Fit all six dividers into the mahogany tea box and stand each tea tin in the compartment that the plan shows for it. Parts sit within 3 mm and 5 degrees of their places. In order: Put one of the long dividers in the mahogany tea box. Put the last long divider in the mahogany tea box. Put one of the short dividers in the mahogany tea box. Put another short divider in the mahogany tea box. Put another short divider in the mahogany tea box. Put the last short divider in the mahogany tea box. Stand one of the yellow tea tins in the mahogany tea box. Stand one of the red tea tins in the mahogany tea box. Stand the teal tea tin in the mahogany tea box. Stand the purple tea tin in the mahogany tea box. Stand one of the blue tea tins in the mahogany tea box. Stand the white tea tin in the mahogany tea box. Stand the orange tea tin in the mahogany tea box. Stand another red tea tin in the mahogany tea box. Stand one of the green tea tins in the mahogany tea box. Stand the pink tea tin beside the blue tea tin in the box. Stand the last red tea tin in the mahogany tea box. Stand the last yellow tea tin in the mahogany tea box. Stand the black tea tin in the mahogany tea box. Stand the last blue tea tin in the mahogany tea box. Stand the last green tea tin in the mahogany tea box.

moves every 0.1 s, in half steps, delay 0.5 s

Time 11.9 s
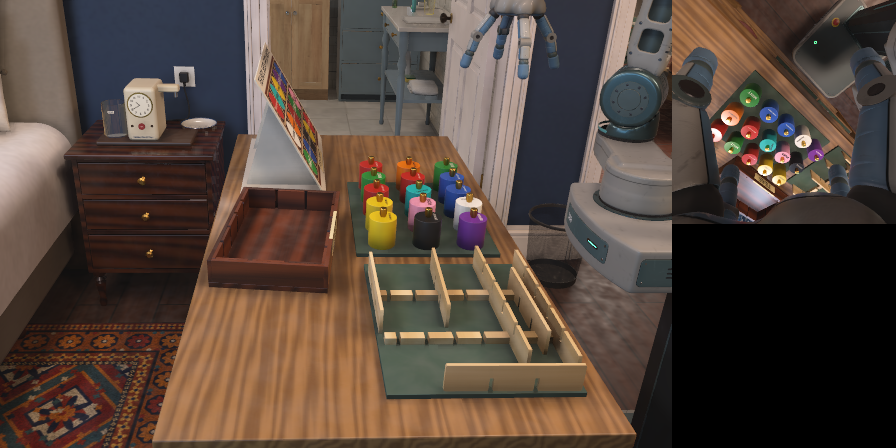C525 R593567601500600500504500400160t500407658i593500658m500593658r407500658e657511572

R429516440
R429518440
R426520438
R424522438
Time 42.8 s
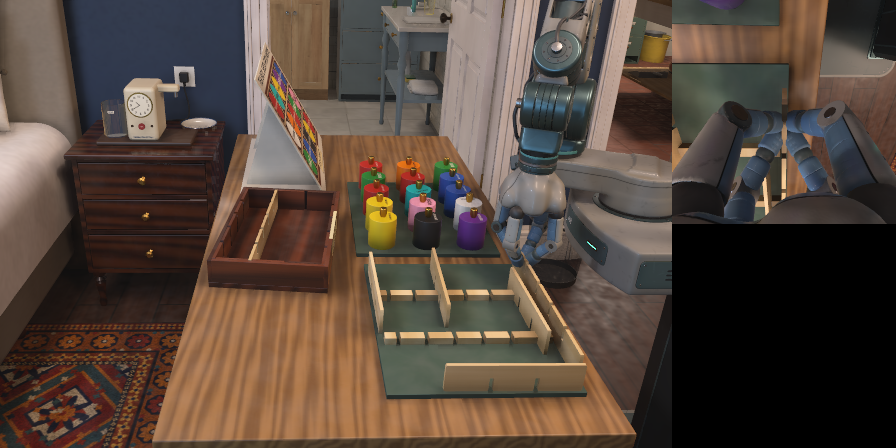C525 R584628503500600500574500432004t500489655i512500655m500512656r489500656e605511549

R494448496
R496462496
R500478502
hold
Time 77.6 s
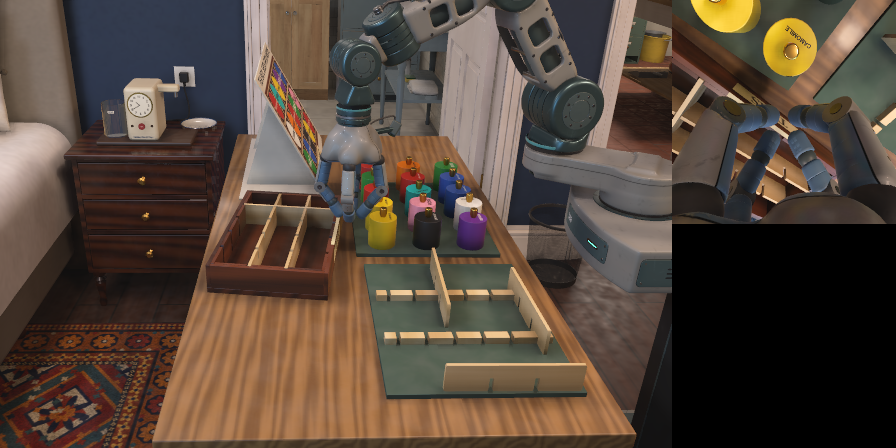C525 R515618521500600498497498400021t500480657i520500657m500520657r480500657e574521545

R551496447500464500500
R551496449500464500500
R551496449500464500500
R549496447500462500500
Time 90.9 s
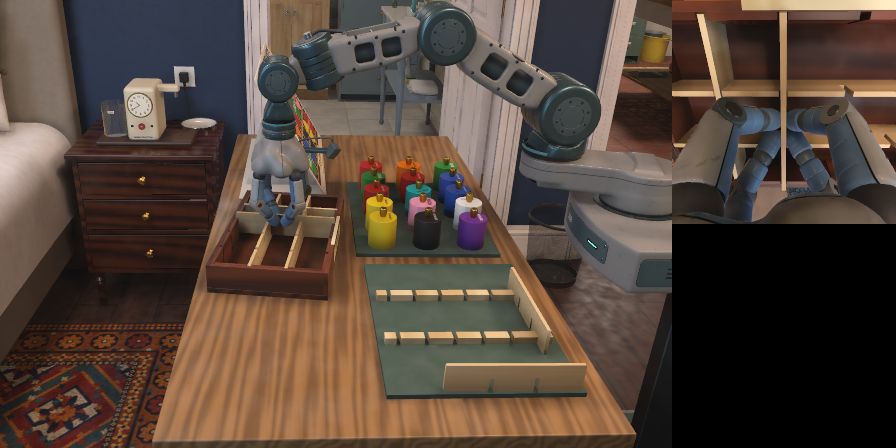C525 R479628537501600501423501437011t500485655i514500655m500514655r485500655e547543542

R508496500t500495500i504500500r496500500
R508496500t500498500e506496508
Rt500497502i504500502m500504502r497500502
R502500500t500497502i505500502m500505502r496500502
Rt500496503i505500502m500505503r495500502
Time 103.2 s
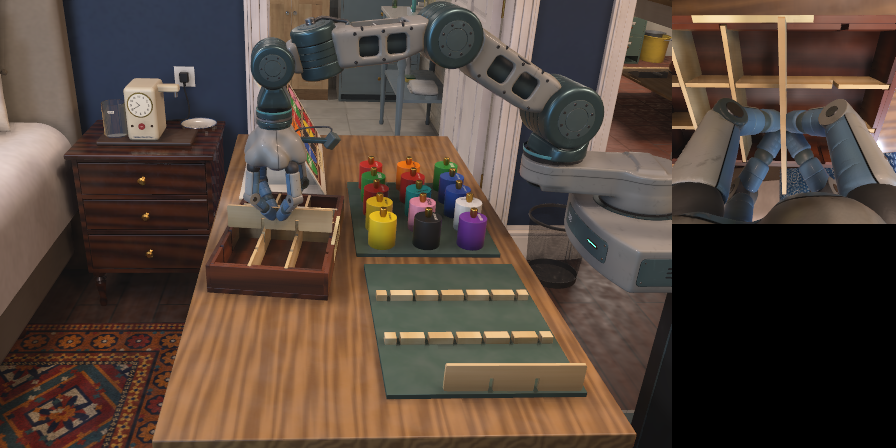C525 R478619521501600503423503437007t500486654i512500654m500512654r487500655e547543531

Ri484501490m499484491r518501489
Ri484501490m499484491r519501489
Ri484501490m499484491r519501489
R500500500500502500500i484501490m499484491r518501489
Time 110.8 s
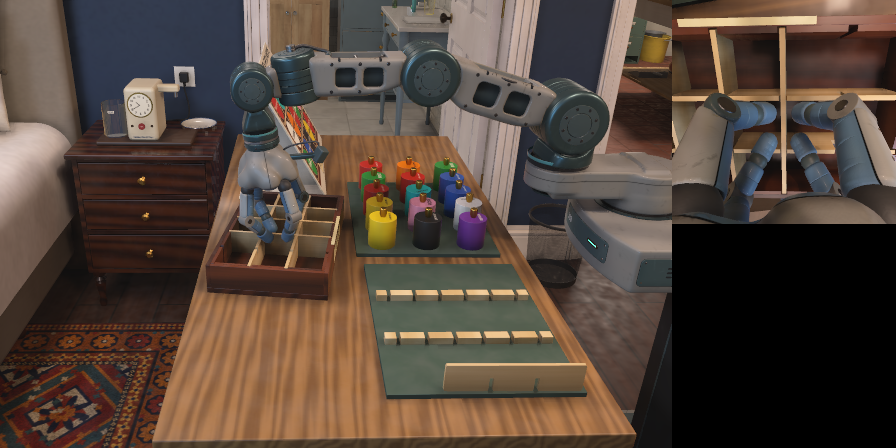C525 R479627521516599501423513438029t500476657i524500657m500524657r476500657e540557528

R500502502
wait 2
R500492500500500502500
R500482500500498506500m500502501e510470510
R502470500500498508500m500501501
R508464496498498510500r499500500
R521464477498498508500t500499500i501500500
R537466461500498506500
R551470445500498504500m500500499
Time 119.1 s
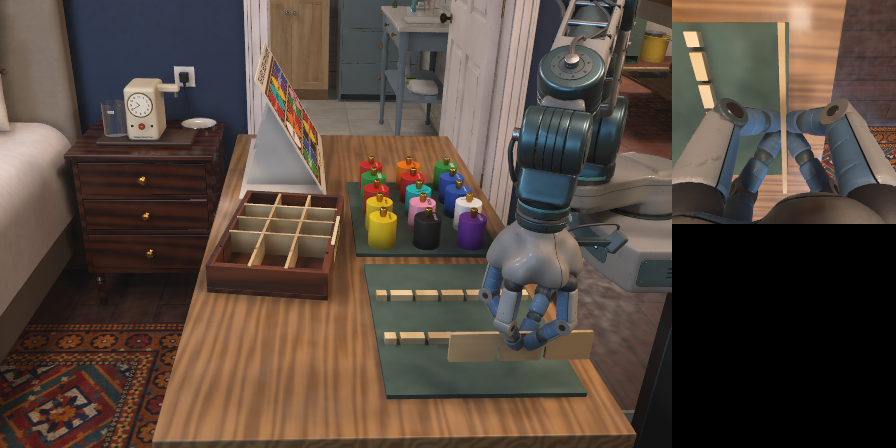C525 R563617429500600499432500427008t500486654i513500654m500513654r487500654e592520488

R471498527
R453498543500502500500r517500489
R441498553502504500500
R435498558
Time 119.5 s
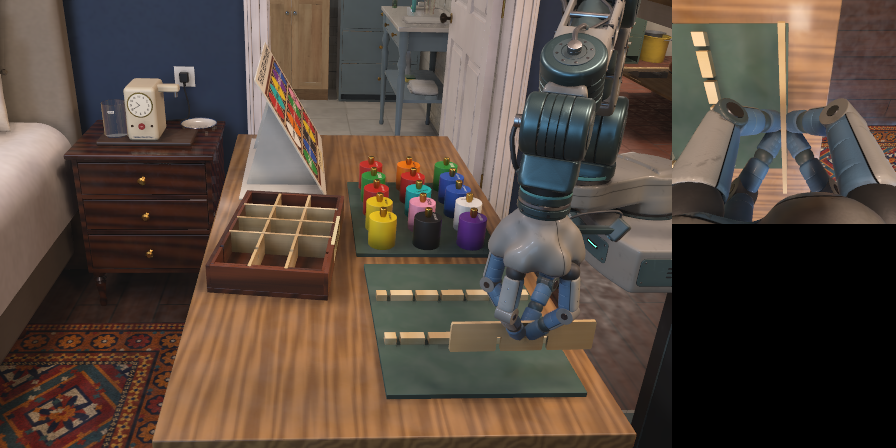C525 R563615429500600500432500427008t500486654i513500654m500513654r487500654e592519488

R433498560500504500500
R433496560500504502500
R433494560
R433496558502502500500
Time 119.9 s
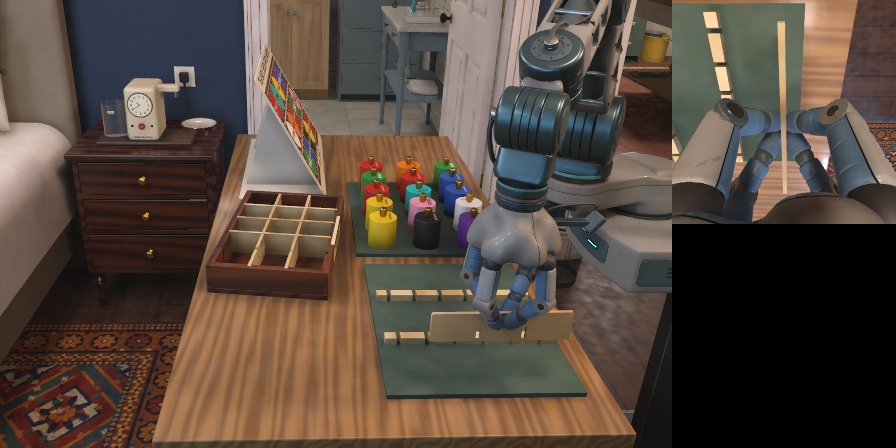C525 R554615437500600500431500427008t500486654i513500654m500513654r487500654e589519493

R435498560502504500500
R435496560
R435494560500504500500
R433496558
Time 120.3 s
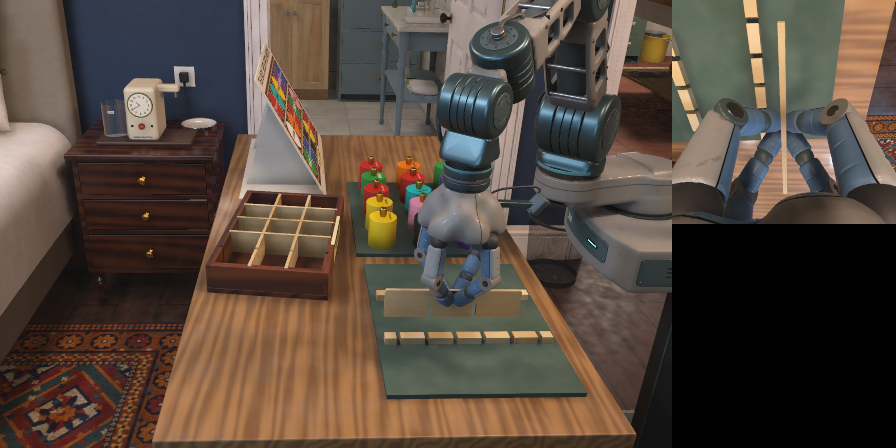C525 R540614450500600500430500429008t500486654i513500654m500513654r487500654e583519500

R433498560502504502500
R433500560
R433502558500504500500
R433504558500504500500
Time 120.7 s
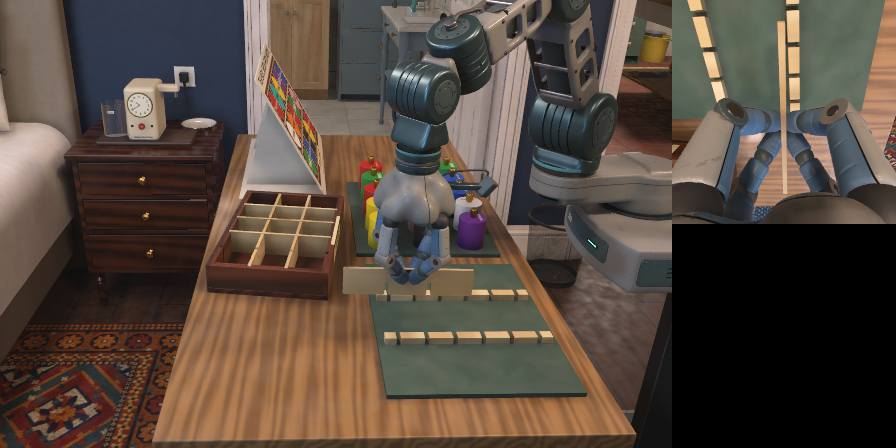C525 R524613464500600501428501431008t500487654i513500654m500513654r487500654e577520505

R435506556
R435506556502504502500
R433506558
R433506558500504502500
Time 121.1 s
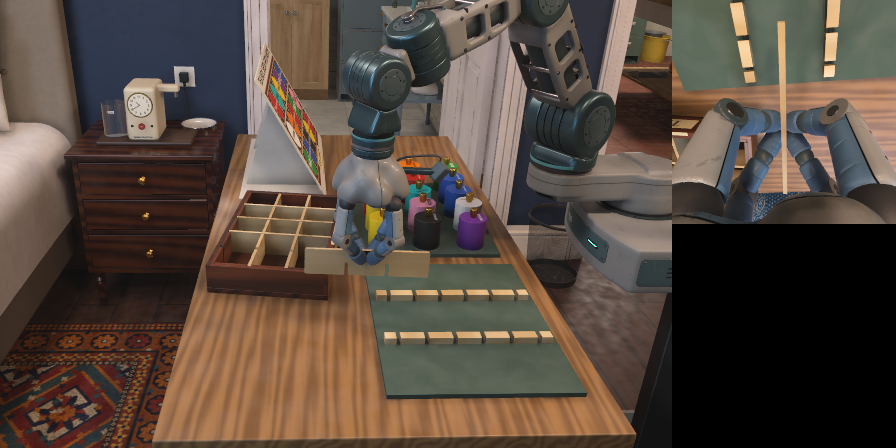C525 R510613477500600501426501433008t500487654i513500654m500513654r487500654e569523510

R433506558500504502500
R435504558502504500500
R435506556502504500500
R441508549
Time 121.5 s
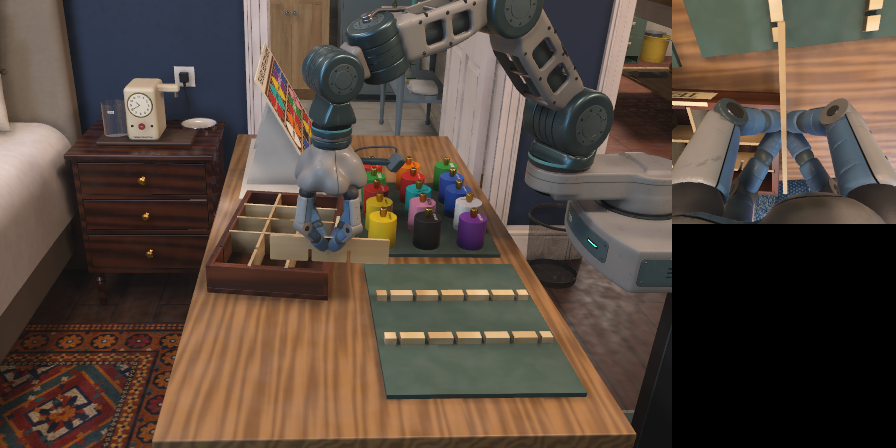C525 R497614488500600502425502434008t500487654i513500654m500513654r487500654e561529514

R453512541500502502500
R471516525
R486518510
R496516502
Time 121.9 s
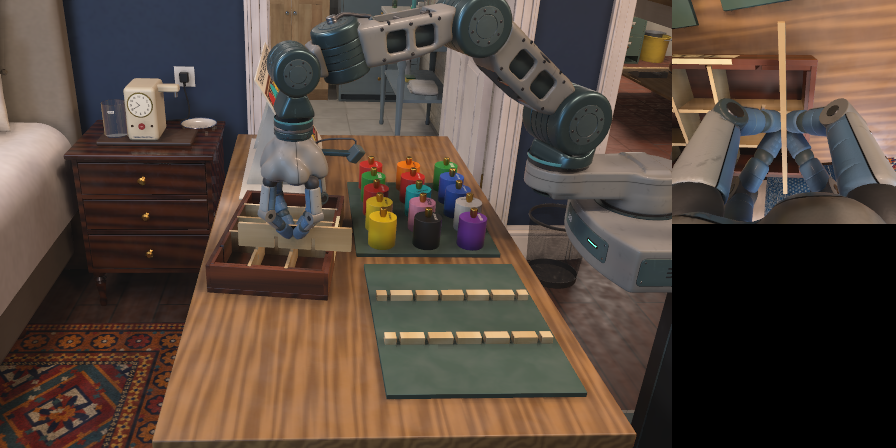C525 R482616501501600503423502437008t500487654i513500654m500513654r487500654e552538517

R500512500
R500506500
hold
hold
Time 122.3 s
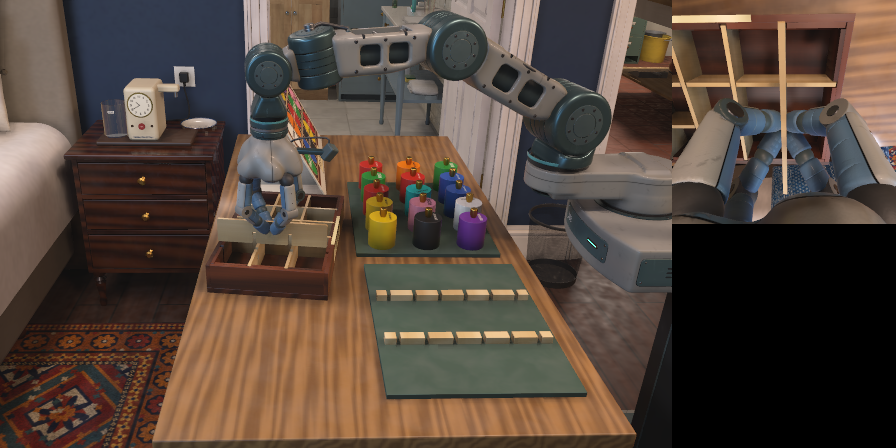C525 R476619506500600503422502437007t500487654i513500654m500513654r487500654e546545519

R500500500500502500500
R500502502
R500504502498502500500
R500504502
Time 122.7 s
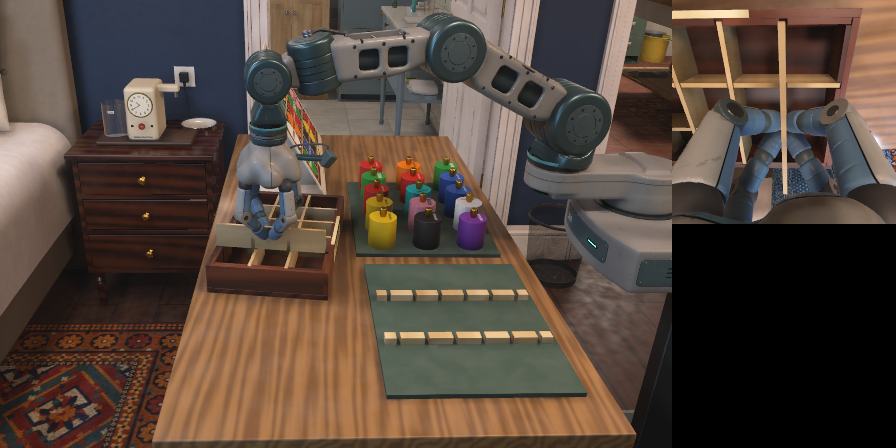C525 R476620506500600503422501437007t500487654i513500654m500513654r487500654e546545519

R500506500
R500506500
R500506500
R498506500
R500508500
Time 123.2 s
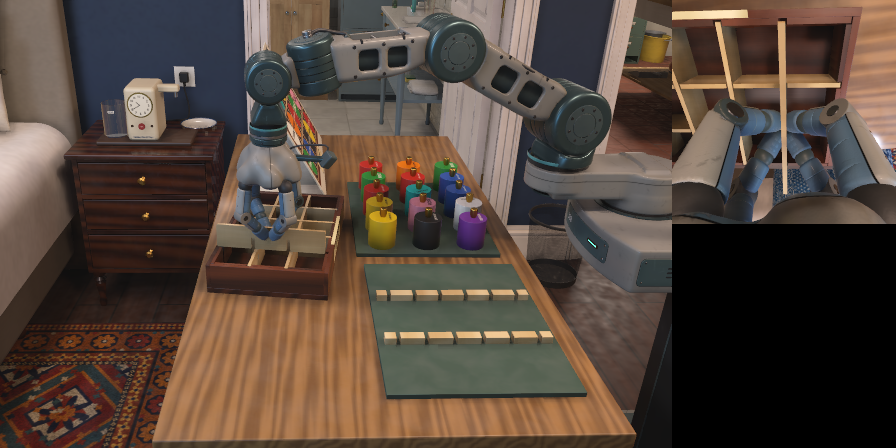C525 R476621506500600502421501438007t500487654i513500654m500513654r487500654e546545520

R500508500
R500506500
hold
R500504500
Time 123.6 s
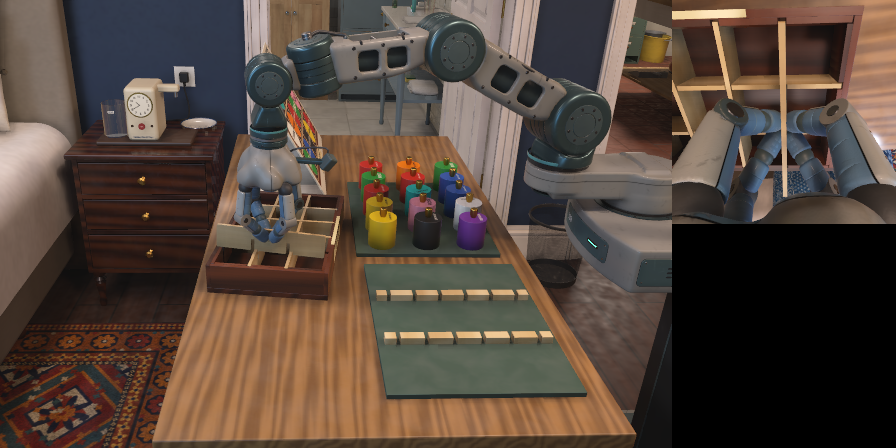C525 R476622506499600502421501438007t500487654i513500654m500513654r488500654e546545520

hold
hold
R498500500500500498500
R498496502498498494500
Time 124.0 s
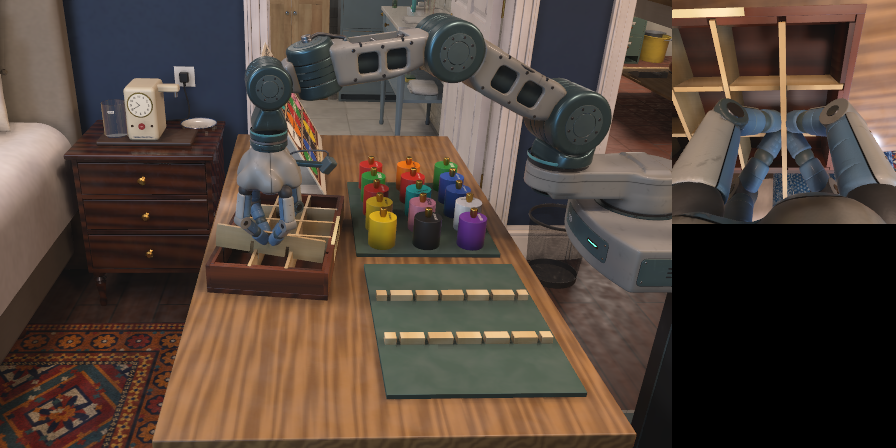C525 R476623506499600502421501438007t500487654i513500654m500513654r488500654e546546520

R498494502498498492500
R498492502498500490500
R498492498500500488500
R500494500500500490500
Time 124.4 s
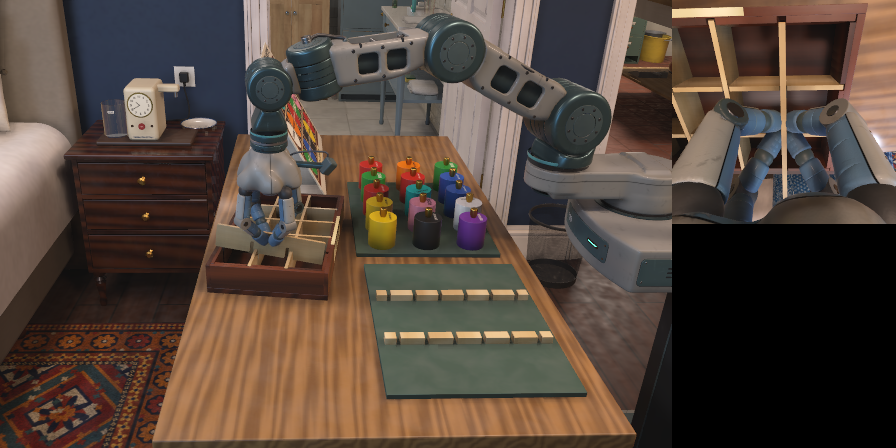C525 R476623506499600502421501438007t500487654i513500654m500513654r488500654e546546520

R504496502500500492500e492528490
R510496504t500508496r516500491
R510500500
R506500500500500498500
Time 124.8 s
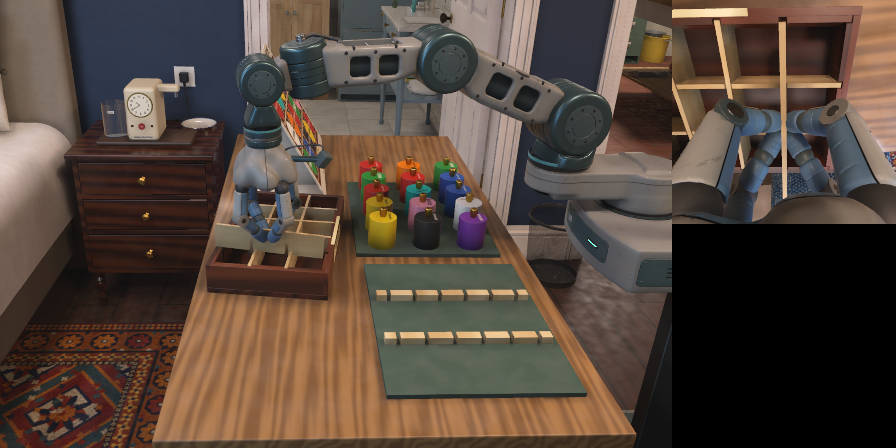C525 R476621506506600501422505438007t500487654i513500654m500513654r488500654e543553520

R504502500
R504506498
R502506500
R500506502
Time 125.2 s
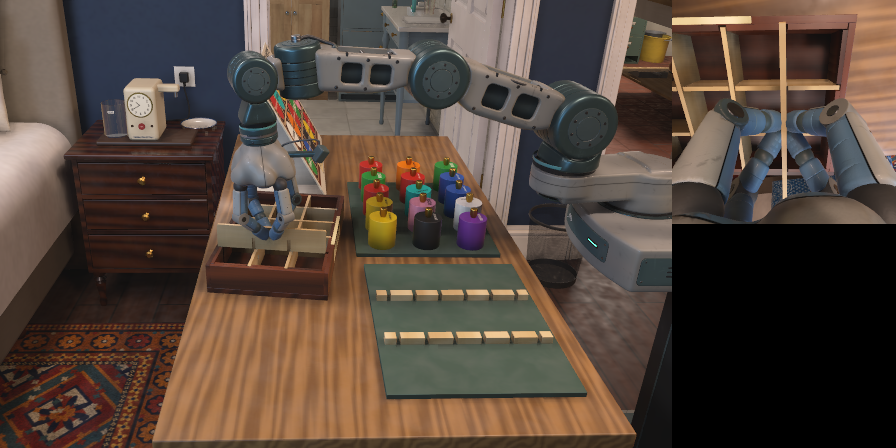C525 R477621506509600501422508438007t500487654i513500654m500513654r488500654e542555519

R498506500500500498500e496516504
R500504500
hold
hold
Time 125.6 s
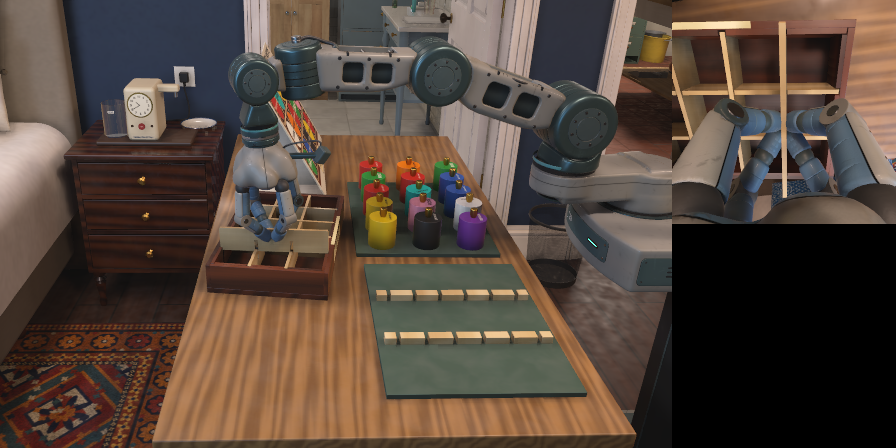C525 R477622506510600501422508438007t500487654i513500654m500513654r487500654e542555518

hold
R500502498500500502500
Re504486506
R500502500502500504500
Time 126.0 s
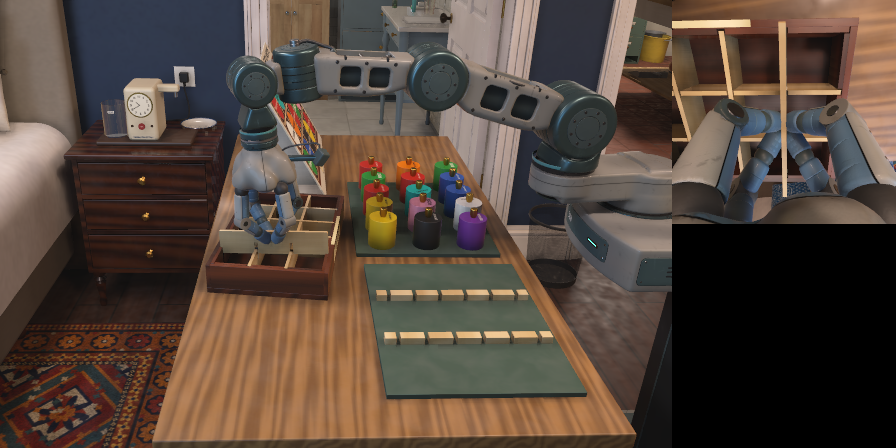C525 R477622506510599501422509438007t500487654i512500654m500513654r487500654e541557519

R500504500502498506500
R502506498502498508500
R502506500500500506500
R502506502
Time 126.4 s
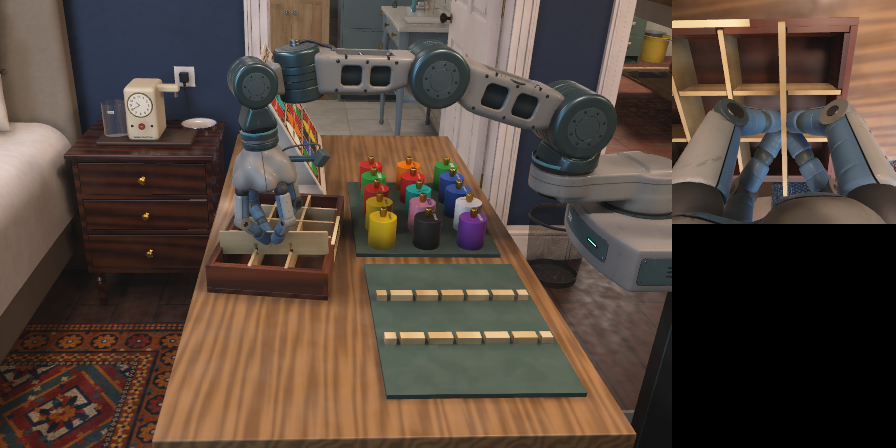C525 R477623506509600501422508438007t500487654i512500654m500513654r487500654e542555519

R500508500500500502500
R500508498
R500508500
R500508500
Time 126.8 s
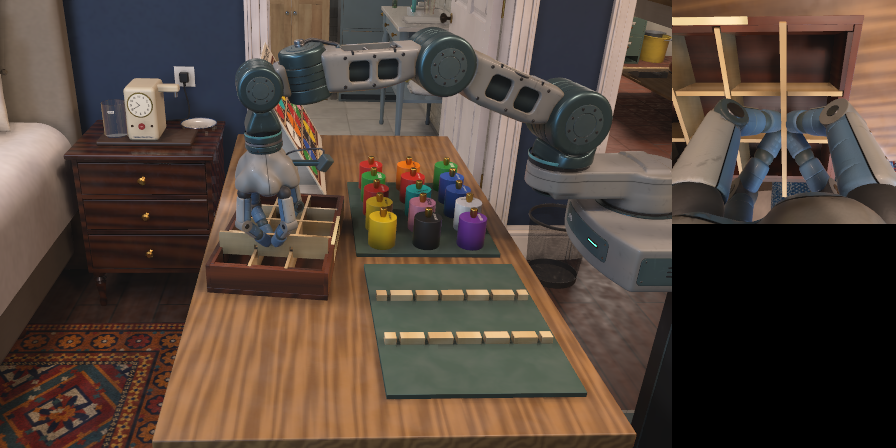C525 R477624506505600502422505437007t500487654i512500654m500513654r487500654e544550520

R500508500
R500506500
R500506500
R498504500
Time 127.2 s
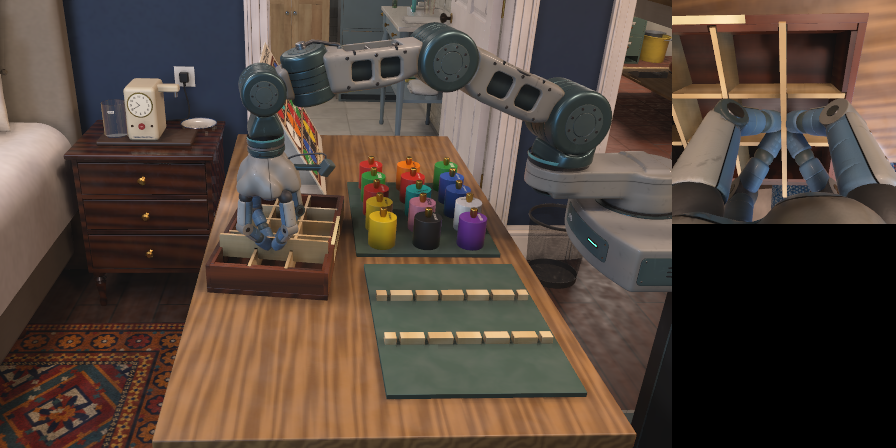C525 R477626506505600502422505437007t500487654i512500654m500513654r487500654e544549520

hold
hold
R500500500t500506497i489500494m499489494r513500493
Rt500502499i496500498m500496498r504500498
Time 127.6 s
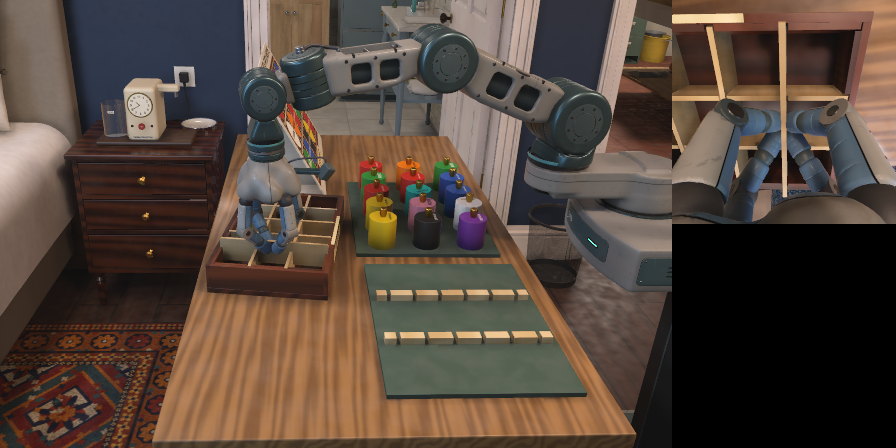C525 R477627506505600502422505437007t500487654i512500654m500513654r487500654e544550520

Rt500499500i501500500m500501500r499500500
Rt500497500i503500500m500503500r497500500
Rt500496500i504500500m500504500r496500500
hold
Rt500498500i502500500m500502500
Rt500498500r498500500
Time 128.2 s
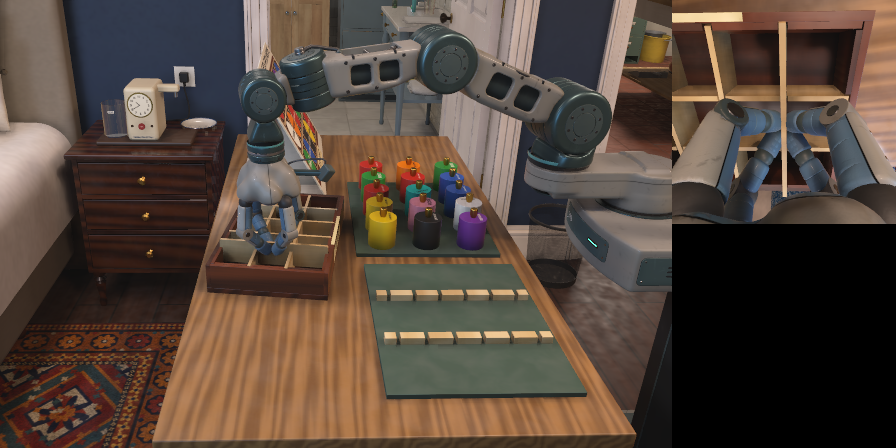C525 R477628506505600502422505437008t500486655i513500654m500513654r487500654e544550520

Rt500496502i504500502m500504502r496500502
R500498500t500495502i505500502m500505502r494500502
R500496500t500495502i506500502m500506502
R500494500i505500502m500504502r496500502
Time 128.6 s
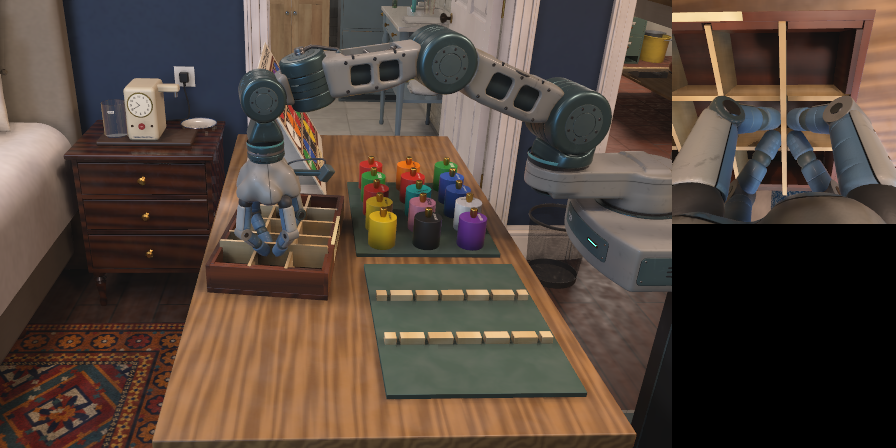C525 R477628506505600502422505437016t500482655i517500654m500517654r483500655e544550520

R500494500m500503501r497500501
Rm500502501
R500498500
hold
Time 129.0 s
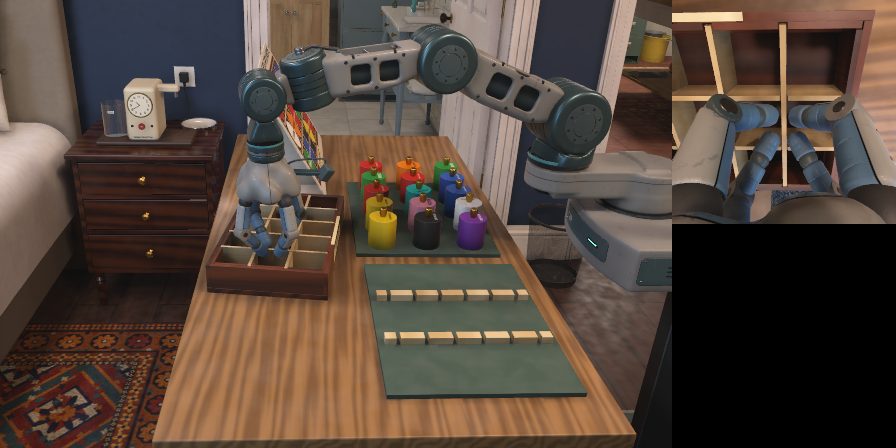C525 R477627506505600502422505437025t500477657i521500656m500522656r478500656e544550520

hold
R502490500
R502478500
R502466500
R504460502
R518456512500498502500e520462518
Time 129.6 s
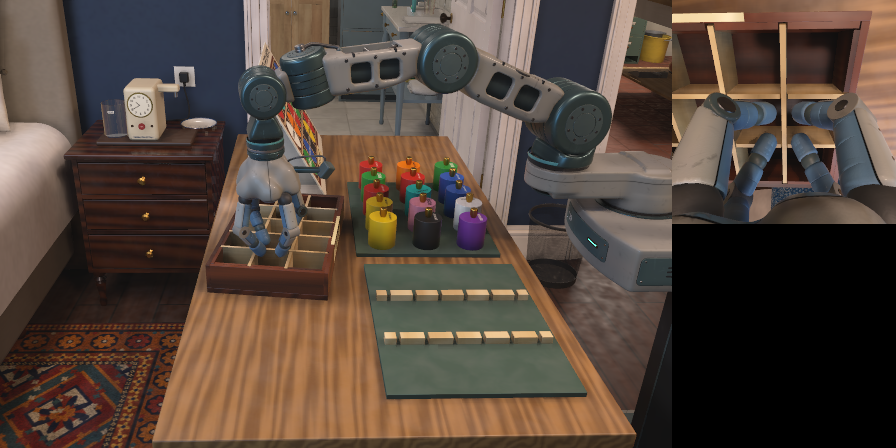C525 R477626506505600502422505437030t500476657i524500657m500524657r475500657e544550520

R539458523500498504500
R561466537498496504500
R577478544498494506500
R587490548500492508500
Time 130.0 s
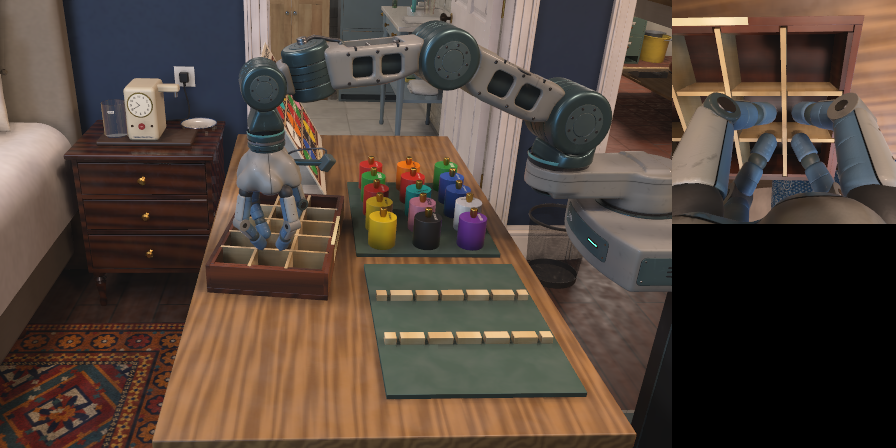C525 R478620506505600502422505437030t500476657i524500657m500525657r475500657e545547520

R591496552500492508500
R591500552498492508500
R591500552498492506500
R591500552500494506500
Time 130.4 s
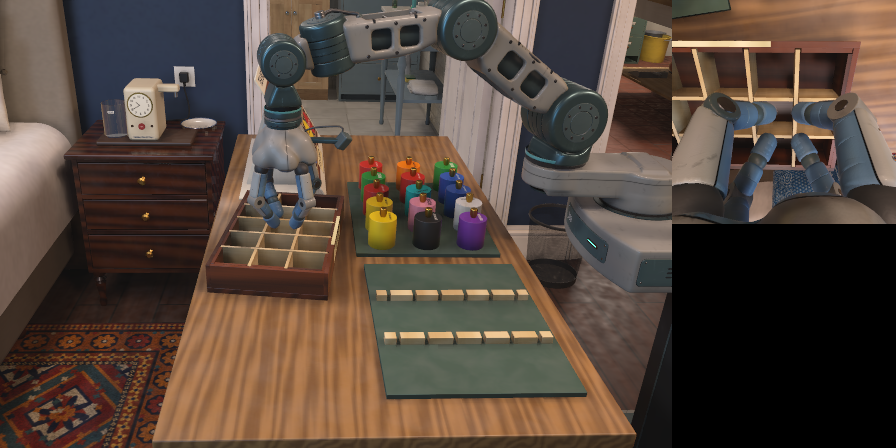C525 R487613512501600502424502435030t500476657i524500657m500525657r475500657e557530528

R589504548500494506500
R573510540500494504500
R555516533500496502500
R534518519500498500500
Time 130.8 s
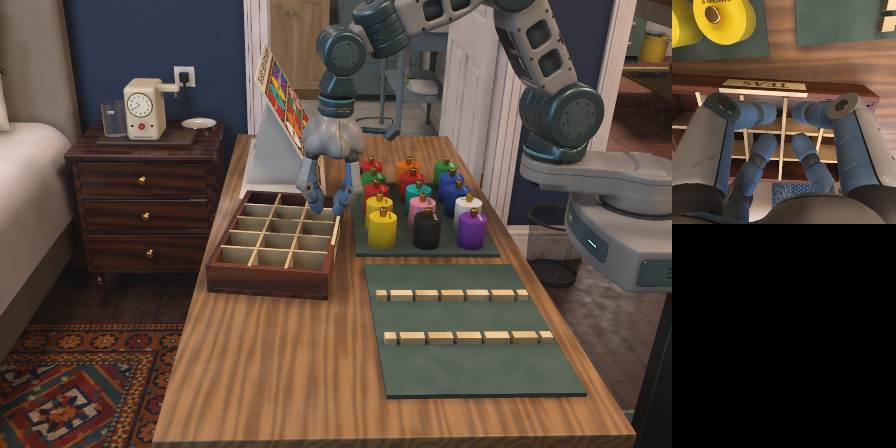C525 R506613522493600501428495431030t500476657i524500657m500525657r475500657e577516538

R522516511500498500500
R512510506
hold
hold
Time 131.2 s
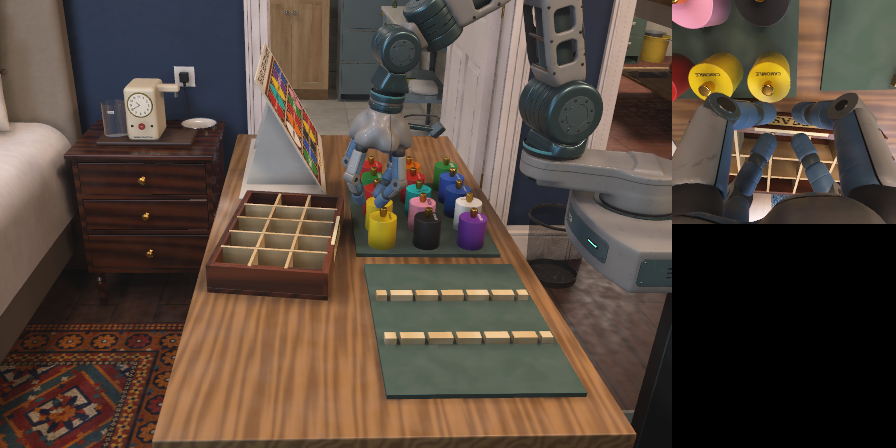C525 R522614532487599500431491428030t500476657i524500657m500525657r475500657e591512546

hold
R498504500
R498508502
R498514502
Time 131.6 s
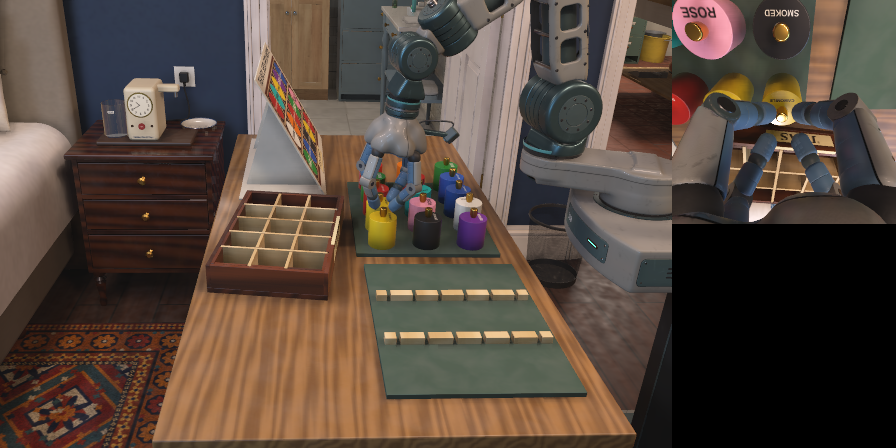C525 R527617534487599500432491427030t500476657i524500657m500525657r475500657e593511547

R498518502498500500500
R498520500
R498518500
R500516500
R500512500
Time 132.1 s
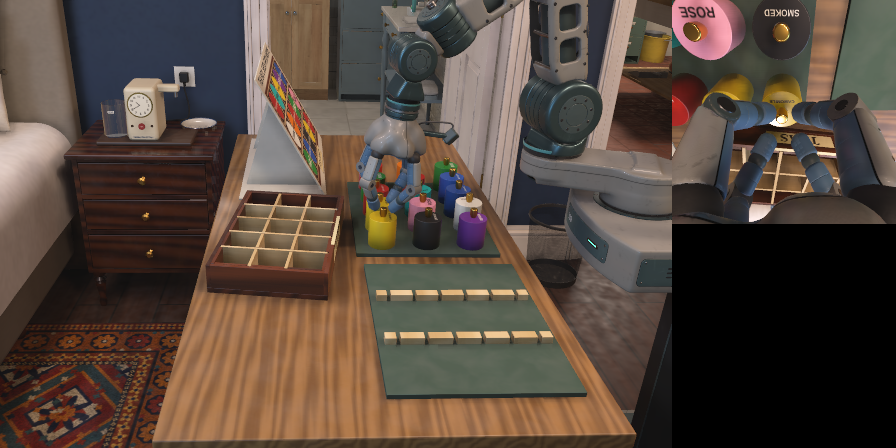C525 R526618534487599500432491427030t500476657i524500657m500525657r475500657e592511547

Rt500503501i497500501m500496501r504500501
Rm500496500r504500500
Ri497500501m500495500r505500500
Rt500503501i497500501m500494500r506500500
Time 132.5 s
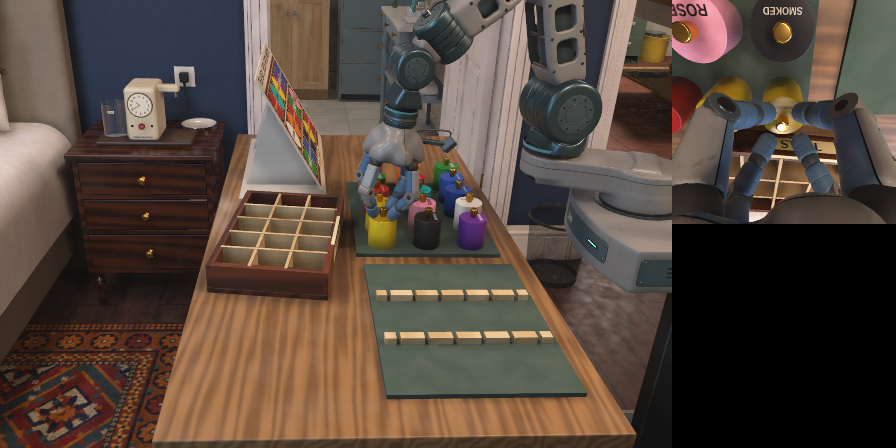C525 R526621534487599499432491427029t500476657i524500657m500525657r475500657e589512546

Rt500503501i496500501
Rt500503501m500495500r505500500
Ri496500501m500495500r505500500
Rt500501499i498500499m500496498r504500498
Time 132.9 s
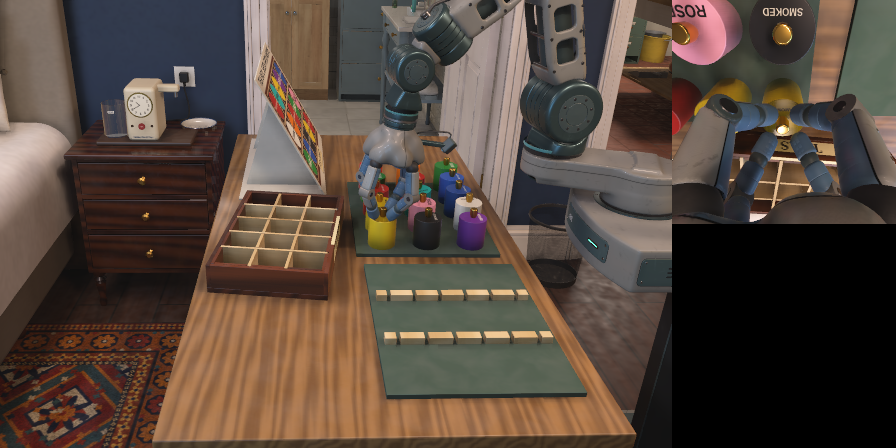C525 R526622534488599499432491427023t500480657i521500657m500522658r478500658e589512546

Rt500505497i492500495m500490494r510500494
Rt500509494i486500491m500485490r515500490
Rt500510495i485500491r515500491
Rt500509496i486500493
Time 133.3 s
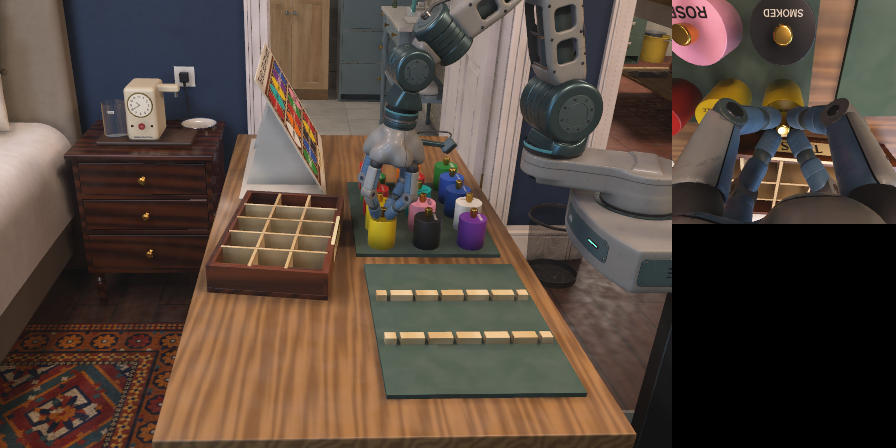C525 R526622534488599499432491427013t500484657i516500657m500516658r484500658e589512546

Rm500487493
R498504498
R498498498
R498488498
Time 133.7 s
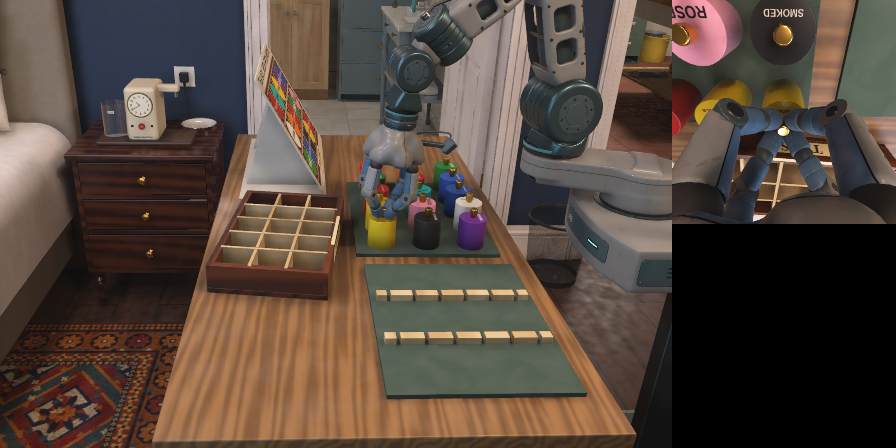C525 R526622534488599499432491427008t500485655i514500655m500512656r487500656e589512546

R498474498
R500460500i486500492
R500452500
R500454500
R500462500
R502476502
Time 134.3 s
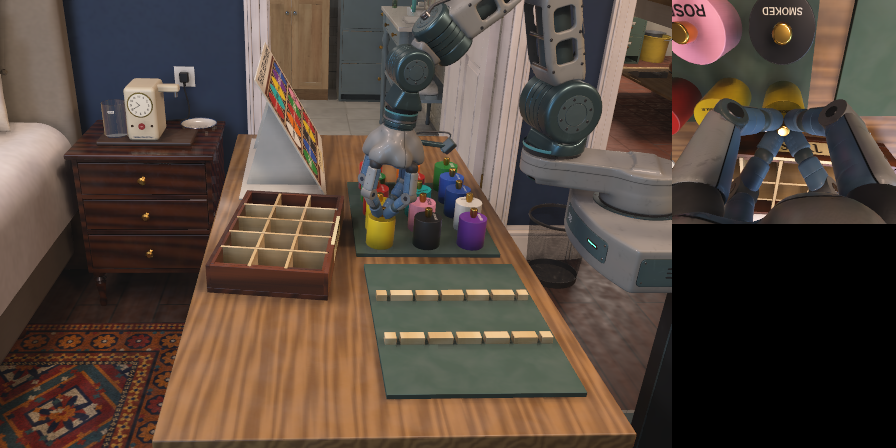C525 R526620534488599499432491427008t500485656i514500656m500512656r487500656e591512547

R500488502
hold
R500500500
hold
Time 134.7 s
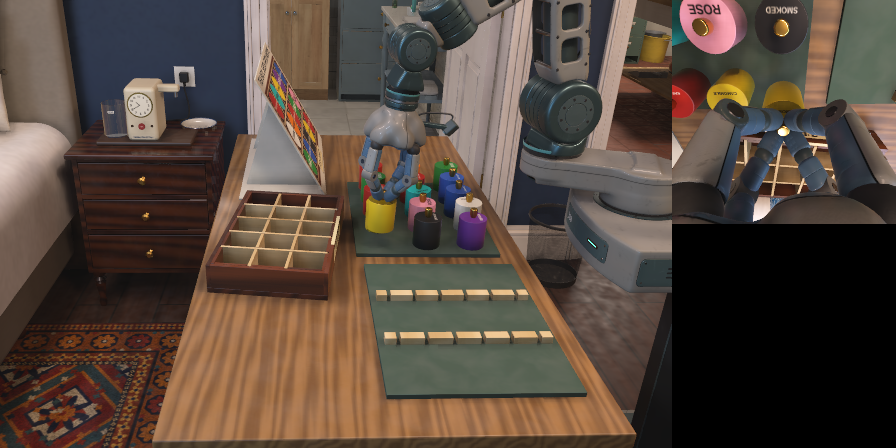C525 R526611534487599499432490427008t500485656i514500656m500512656r487500656e596511548

R490500498500502500500
R468500497
R446502495500504498500
R428502492500506498500
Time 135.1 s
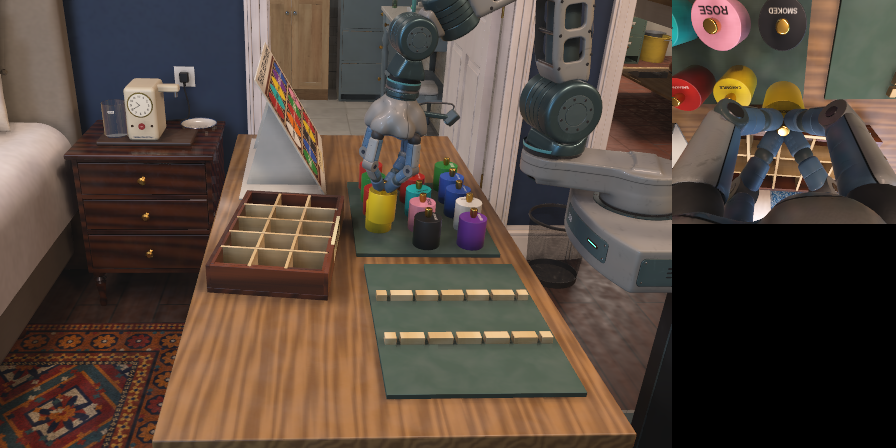C525 R526609534487599499432491427008t500485656i514500656m500512656r487500656e597511548

R416500490500506500500
R410500490500506500500
R410500492500506500500
R410498492502506500500t500509495i486499492m500488493r514499493
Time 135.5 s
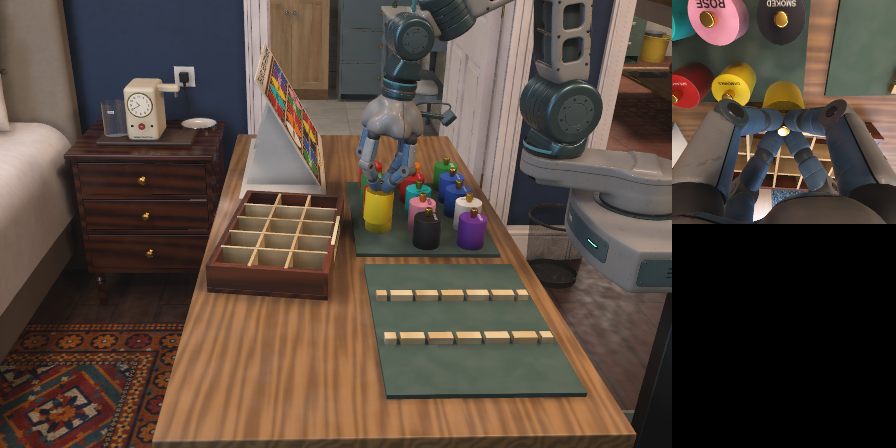C525 R520609534488599499431491428008t500485656i514500656m500512656r487500656e591512546

R410498492502506502500
R410500490500506502500
R412500492500506500500i486499492r514499493
R414500494500506500500i486499491r514499492
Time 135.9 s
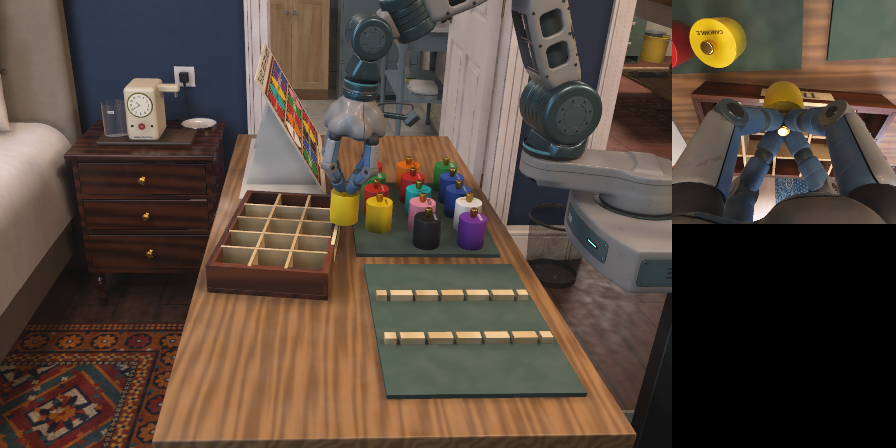C525 R501609532490599500428492432008t500485656i514500656m500512656r487500656e574517542

R422500494i486499491r514499492
R434502498i486499492r514499492
R450504501i486499492r514499492
R464502503i486499492r514499492
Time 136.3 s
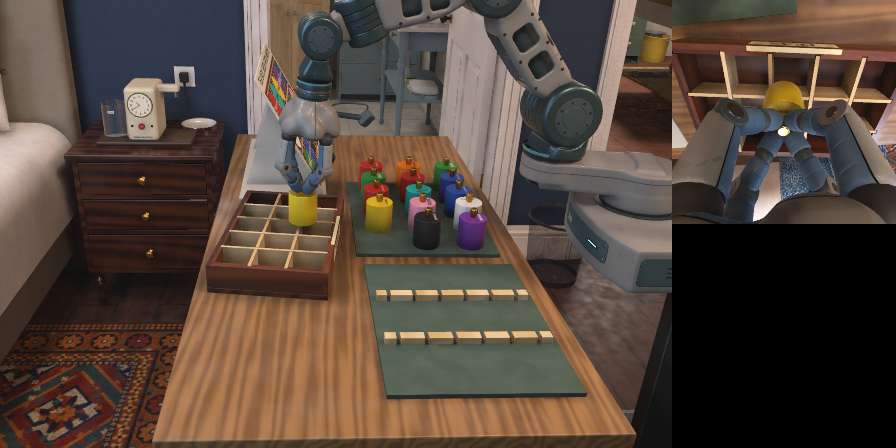C525 R484609530490600501425493434008t500485656i514500656m500513656r487500656e558528538

R478500501i486499492r514499492
R490500500i486499492r514499492
R498500500500502502500i486499492r514499492
Ri486499492r514499492
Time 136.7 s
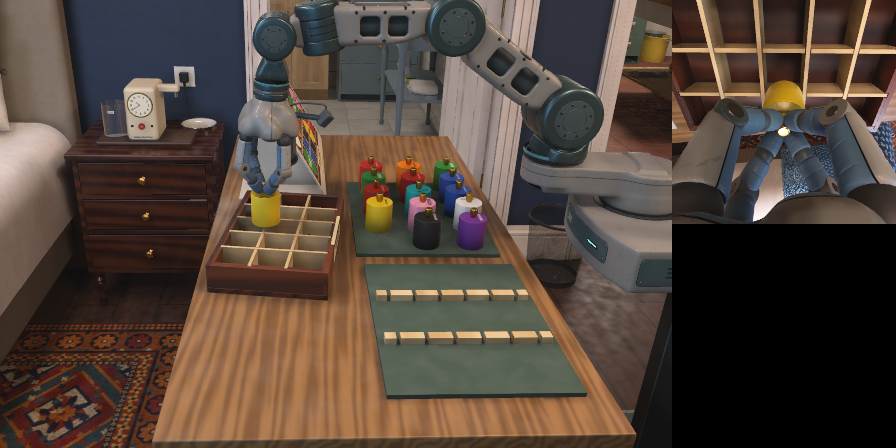C525 R468610530491600501423494436008t500485655i514500655m500513656r487500656e546543534

R500498500i486498492r514498492
Ri486498492r514498492
Ri486498492r514498492
R498500502i486498492r514498492
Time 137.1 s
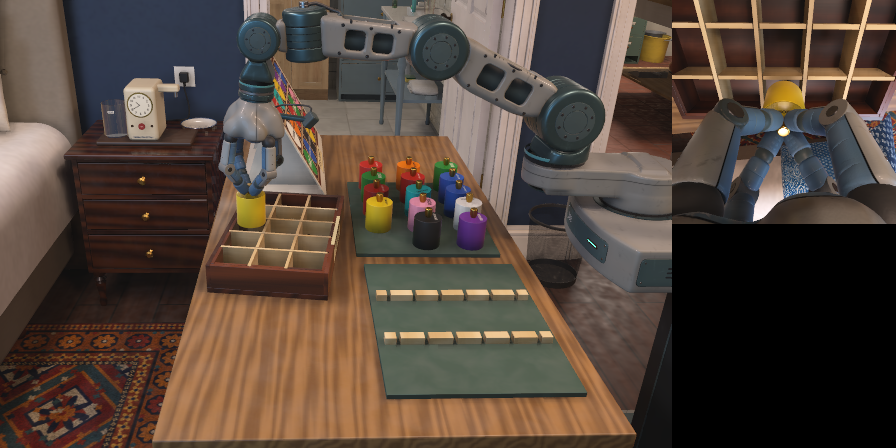C525 R465610530491600501423493436008t500485655i514500655m500513656r487500656e544548534

R496502502502500500500i486498492r514498492
R496506502i486498492r514498492
R498506500i486498492m501488494r514498492
R500506502i486498492m501488494r514498492
